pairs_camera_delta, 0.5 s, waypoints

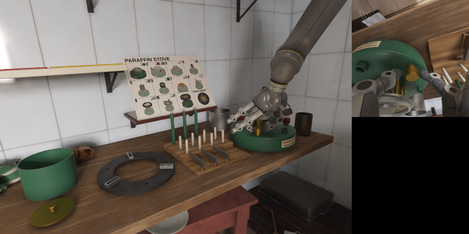R 333 43 778, -8 81 58, -99 1 -15, 41, tips 0 -33 176, 30 125 157, 0 31 178, -30 123 159. Base. Camera 355, -6 -97 -25

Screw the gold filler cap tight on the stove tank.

position x=-1 y=+0 z=+0 rotation rx=+0.3 ry=-0.3 rz=+0.3 grip=-14 thumb thumb_x=+0 thumb_y=+10 thumb_z=+0 index index_x=+0 index_y=+0 index_z=+0 middle middle_x=+0 middle_y=-10 middle_z=+0 ring ring_x=+0 ring_y=+3 ring_z=-2 | base forward=+0 left=+0 turn_left=+0.0
